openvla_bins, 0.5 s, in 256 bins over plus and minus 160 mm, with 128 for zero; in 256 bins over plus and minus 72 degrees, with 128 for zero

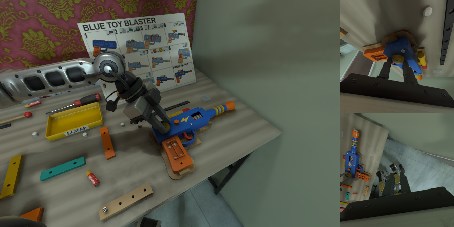R 322 -32 163, 0 71 71, 89 32 -32, 15. L -18 32 415, 56 67 49, 22 -69 69, 30. Base. Head 12 45. Camera 381, 0 -71 -71

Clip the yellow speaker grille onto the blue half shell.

128 128 128 128 128 128 36 128 127 130 128 128 128 50 128 128 128 128 128
